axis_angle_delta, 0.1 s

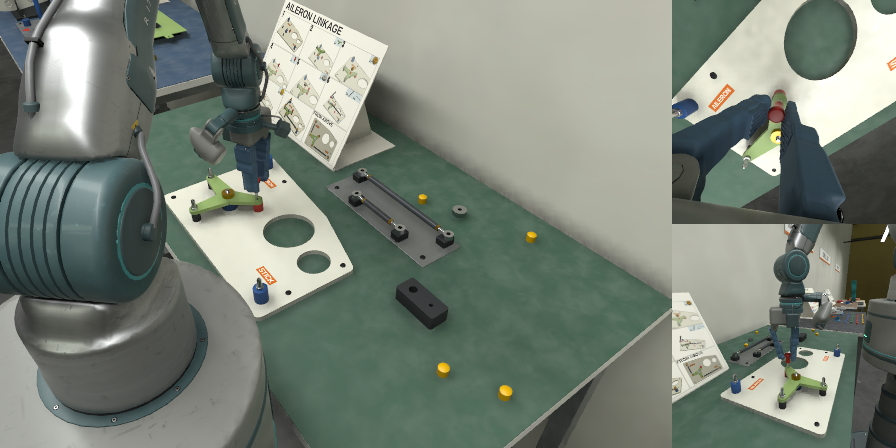R 399 377 74, 0 0 -100, -89 -46 0, 18. Base. Camera -3 -411 684, 47 61 -64, 79 -62 -1

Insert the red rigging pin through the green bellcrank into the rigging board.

position: 0.0 0.0 -0.2; gripper: 0.0
base: 0.0 0.0 0.0
